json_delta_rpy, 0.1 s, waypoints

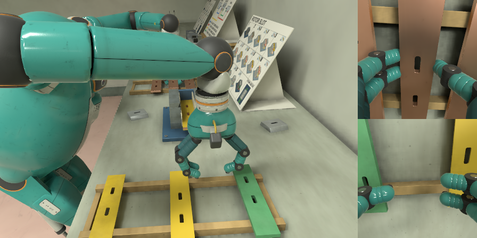R 423 -479 51, 0 0 -100, -99 11 0, 48, tips 0 -33 129, 12 32 130, -12 32 130. L 433 213 30, 0 -1 -100, -99 11 0, 34, tips 0 26 145, 12 -25 147, -12 -25 147. Base. Camera 305 -941 401, 11 90 -43, 99 -15 -5

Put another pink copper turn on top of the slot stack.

{"right": {"position": {"x": -0.2, "y": -0.2, "z": 0.0}, "rotation": {"roll": 0.0, "pitch": 0.0, "yaw": 0.5}, "thumb": {"thumb_x": 0.0, "thumb_y": 0.4, "thumb_z": 0.2}, "index": {"index_x": 0.0, "index_y": 0.1, "index_z": -0.1}, "middle": {"middle_x": 0.0, "middle_y": 0.1, "middle_z": -0.1}}, "left": {"position": {"x": -0.1, "y": 0.1, "z": 7.9}, "rotation": {"roll": 0.1, "pitch": 0.0, "yaw": 0.1}, "grip": 0.15, "thumb": {"thumb_x": 0.0, "thumb_y": -26.9, "thumb_z": -11.6}, "index": {"index_x": 0.0, "index_y": 21.4, "index_z": -7.0}, "middle": {"middle_x": 0.0, "middle_y": 21.7, "middle_z": -7.2}}, "base": {"forward": -0.2, "left": -0.5, "turn_left": 0.0}}
